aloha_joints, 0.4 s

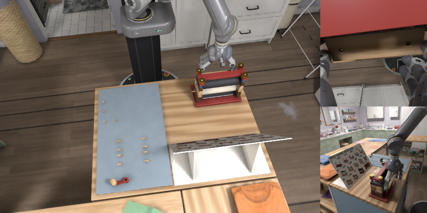R joints -47 27 -5 112 -9 47 128, 428 343 111, 1 1 -100, -18 -98 -1, 136, tips 0 -93 175, 30 92 176, 0 66 180, -30 69 181. Torso joints 805. Base. Camera 1213 -7 1055, -54 4 -84, 13 99 -4
[-0.823, 0.472, -0.086, 1.955, -0.157, 0.816, 2.239, 0.89, 0.000, -0.093, 0.175, 0.030, 0.092, 0.176, 0.000, 0.066, 0.180, -0.030, 0.069, 0.181, 0.805, 0.000, 0.000, 0.000]

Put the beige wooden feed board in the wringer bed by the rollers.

[-0.822, 0.475, -0.085, 1.954, -0.155, 0.812, 2.237, 0.77, 0.000, -0.073, 0.180, 0.030, 0.062, 0.184, 0.000, 0.065, 0.181, -0.030, 0.067, 0.181, 0.805, 0.000, 0.000, 0.000]
